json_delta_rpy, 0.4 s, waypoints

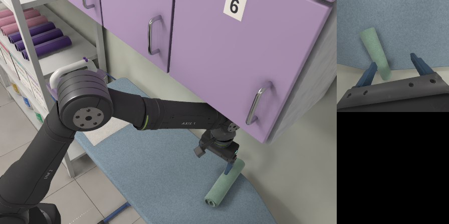R 602 233 974, 0 0 -100, -82 57 0, 95. Camera 424 -324 1770, 2 70 -72, 100 4 6

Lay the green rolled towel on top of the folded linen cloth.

{"arm": {"position": {"x": 50.6, "y": -22.5, "z": -5.6}, "rotation": {"roll": -0.1, "pitch": -0.3, "yaw": 0.8}}}
